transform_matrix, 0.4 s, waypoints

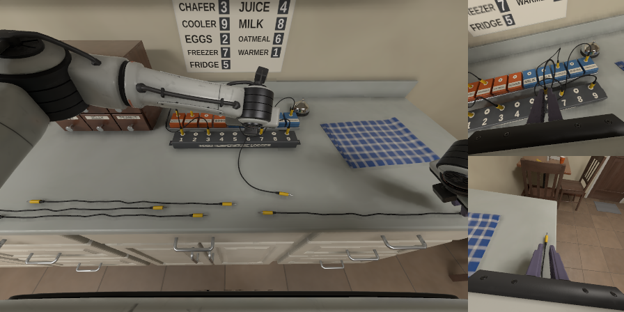R 316 -579 49, 0 -70 -71, -100 1 0, 17. L 591 -53 92, 70 -6 -71, -9 -100 -1, 8. Base. Head 0 50. Camera 147 0 450, 64 0 -77, 0 -100 0
right matrix: -0.007 -1.000 -0.004 0.316 -0.711 0.008 -0.704 -0.579 0.704 -0.002 -0.711 0.049; gripper: 0.017
left matrix: 0.712 -0.085 0.697 0.591 -0.065 -0.996 -0.056 -0.053 0.699 -0.006 -0.715 0.092; gripper: 0.008
base: 0.000 0.000 0.000
head: -0.001 0.873

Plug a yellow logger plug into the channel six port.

right matrix: -0.007 -1.000 -0.005 0.316 -0.710 0.008 -0.704 -0.579 0.704 -0.002 -0.711 0.049
left matrix: 0.709 -0.081 0.701 0.591 -0.058 -0.997 -0.056 -0.052 0.703 -0.001 -0.711 0.077; gripper: 0.000
